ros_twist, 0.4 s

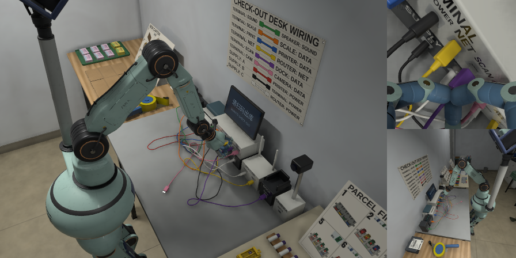R 560 -33 99, 59 -1 -81, 30 -93 23, 1, tips 0 -9 132, 6 4 130, -7 6 133. Base. Camera -78 -919 1112, 36 68 -63, 88 -47 0

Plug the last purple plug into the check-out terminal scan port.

twist: {linear: {x: 0.021, y: 0.000, z: 0.000}, angular: {x: 0.00, y: 0.00, z: 0.00}}
gripper: {position: 0.000}
thumb: {thumb_x: 0.000, thumb_y: 0.004, thumb_z: -0.001}
index: {index_x: -0.006, index_y: -0.003, index_z: -0.003}
middle: {middle_x: 0.005, middle_y: -0.002, middle_z: -0.003}
cmd_vel: {linear: {x: 0.000, y: 0.000}, angular: {z: 0.000}}
